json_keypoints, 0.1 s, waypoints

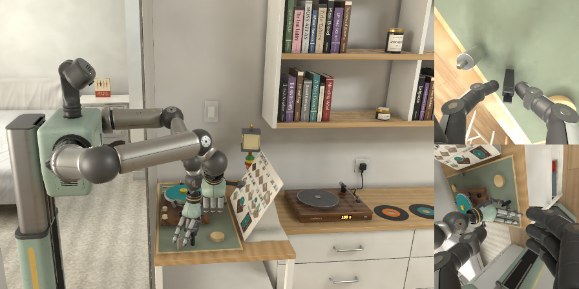R 539 -287 335, 7 61 -79, -9 -78 -61, 50, tips 0 -35 145, 23 33 147, 0 33 147, -23 33 146. L 490 -42 60, -3 -5 -100, 56 83 -6, 20, tips 0 20 145, 23 -103 129, 0 -18 147, -23 -103 129. Base. Camera 367 -1552 954, 13 94 -32, 99 -14 2
{"right": {"points": [530.1, -359.8, 430.2, 542.3, -259.1, 357.0, 535.8, -314.2, 313.9], "thumb": [0.0, -35.3, 145.0], "index": [23.0, 32.9, 146.6], "middle": [0.0, 32.7, 146.5], "ring": [-23.0, 33.2, 146.4]}, "left": {"points": [494.1, -36.5, 179.9, 501.1, -25.8, 58.9, 478.6, -58.9, 61.3], "thumb": [0.0, 20.2, 144.5], "index": [23.0, -102.7, 128.7], "middle": [0.0, -17.6, 146.6], "ring": [-23.0, -102.6, 129.0]}, "base": [0.0, 0.0, 0.000]}

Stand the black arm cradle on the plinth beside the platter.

{"right": {"points": [530.4, -359.3, 430.2, 542.5, -258.9, 356.8, 536.0, -313.4, 314.2], "thumb": [0.0, -35.0, 144.9], "index": [23.0, 32.5, 146.4], "middle": [0.0, 32.6, 146.6], "ring": [-23.0, 33.1, 146.7]}, "left": {"points": [494.7, -35.7, 180.1, 498.9, -29.6, 59.3, 481.5, -55.5, 61.5], "thumb": [0.0, 16.2, 144.5], "index": [23.0, -102.0, 129.6], "middle": [0.0, -12.6, 146.6], "ring": [-23.0, -102.7, 128.9]}, "base": [-0.1, 0.2, 0.000]}
